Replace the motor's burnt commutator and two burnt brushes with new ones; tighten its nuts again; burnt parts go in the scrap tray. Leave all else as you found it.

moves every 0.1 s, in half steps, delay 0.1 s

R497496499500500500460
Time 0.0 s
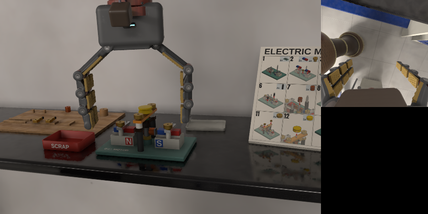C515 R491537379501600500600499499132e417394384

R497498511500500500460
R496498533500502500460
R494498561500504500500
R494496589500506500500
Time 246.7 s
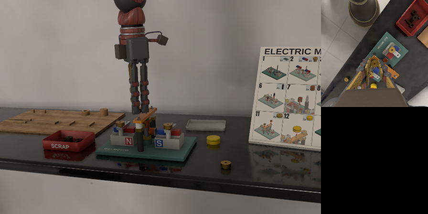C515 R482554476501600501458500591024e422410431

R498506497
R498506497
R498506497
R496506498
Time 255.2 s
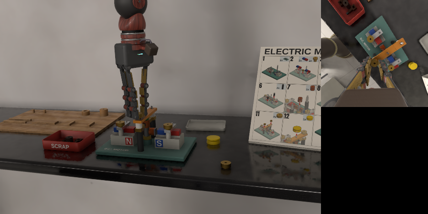C515 R482557476500600500583499556024e424412432

R499498498500614500500
R499498498500614500500
R499498498500614500500
R499498498500612500500
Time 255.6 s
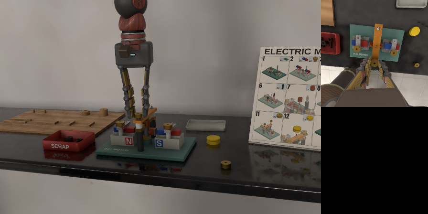C515 R482557476500600500597500476024e424412432

R499498498502612499500
R499498498502614499500
R499496498500614500500
R499498498500614500500
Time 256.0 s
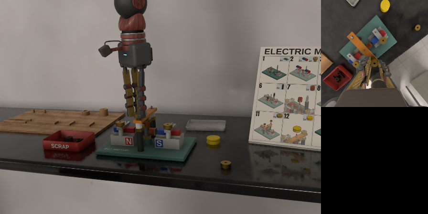C515 R482557476501600501548500412024e424412432

R499498498500614500500
R499498498500614500500
R499498498500614500500
R499498498500612500500
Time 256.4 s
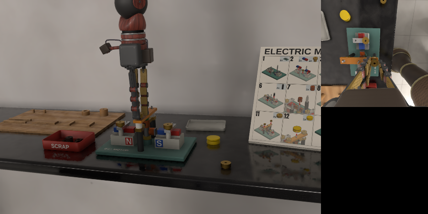C515 R482557476500600500467500406024e424412432

R499496498500612500500
R499498498500614500500
R499498498500614500500
R499498498500614500500
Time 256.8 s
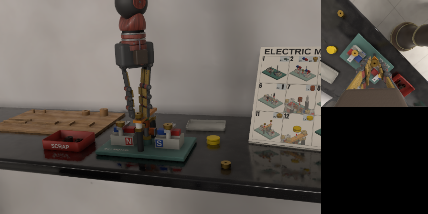C515 R482557476500600501408500460024e424412432

R499498498500614500500
R499498498500614500500
R499496498500606500500
R499496498500566500500
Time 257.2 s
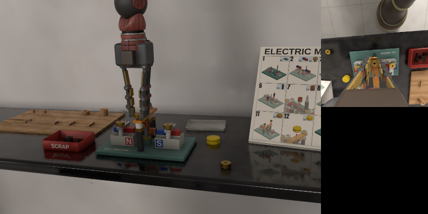C515 R482557476500600501409500542024e424412432

R499496498500524500500
hold
hold
R499496498499492498514
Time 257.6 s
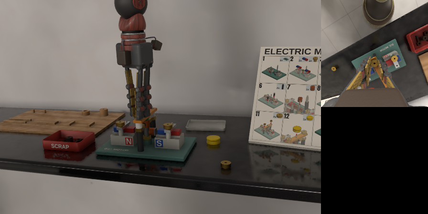C515 R482557476500600501425500567024e424412432

R499496498499478498509
R499496498502444499500
R499496498502410499500
R496498498500392500500
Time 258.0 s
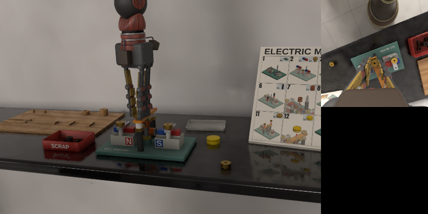C515 R482557476501600501414500551026e424412432

R496498498499388498500
R496496498499386498500
R496496498500386500500
R498496497500388500500
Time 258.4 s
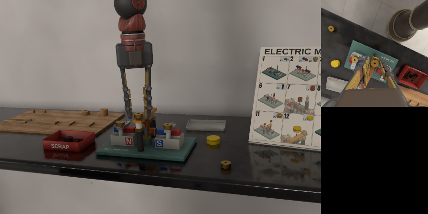C515 R482558476501600501404501473033e424412432

R498496497500388500500
R499496498500386500500
R499496498500386500500
R499496498500388500500
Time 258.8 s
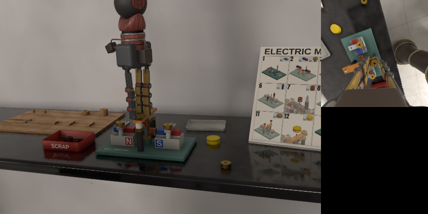C515 R482557476501600501455501411033e424412432

R496496498499388498500
R496496498499386498500
R496496498500386500500
R499496498500388500500
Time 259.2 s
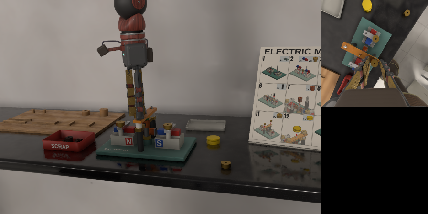C515 R482557476501600500535500407033e424412432

R499498498500388500500
R499498498500386500500
R498496497500386500500
R498496497499388498500
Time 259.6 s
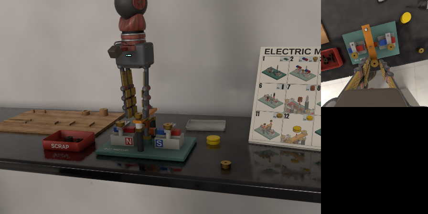C515 R482558476500600500593500463033e424412432

R496496498499388498500
R497496499500388500500
R499496498500386500500
R499496498500386500500
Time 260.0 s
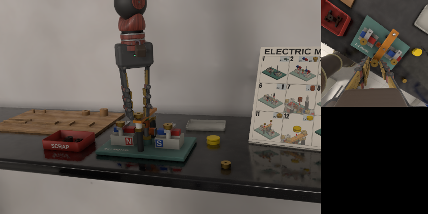C515 R482557476501600500590499543033e424412432

R496496498500388500500
R496496498500388500500
R496496498502386499500
R499496498502386499500
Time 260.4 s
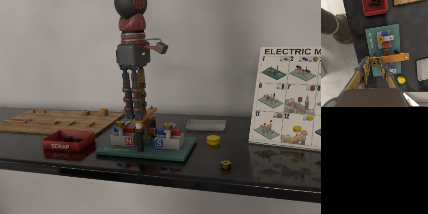C515 R482557476501600500529500596033e424412432

R499496498500394500500
R498496497500434500500
R496496498500476500500
hold
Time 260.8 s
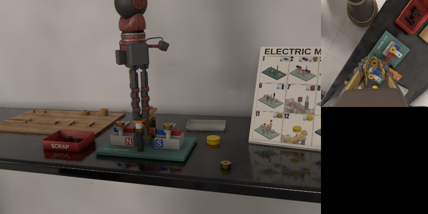C515 R482557476501600501460500592033e424412432

hold
R499496498
hold
R499498498500500500487
R498498497500502500500
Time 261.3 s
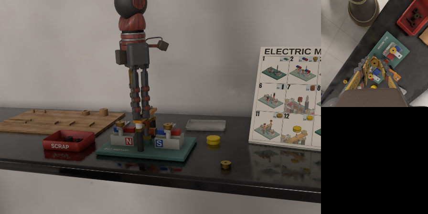C515 R482557476501600500459500591033e424412432

R496496498500506500500
R496496498502512499500
R497496499502536499500
R498496497500572500500
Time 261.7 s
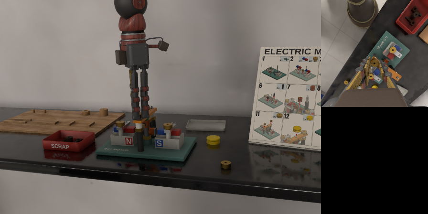C515 R482557476501600501463499593024e424412432

R498496497500600500500
R498496497500616500500
R498496497500622500500
R498496497500622500500
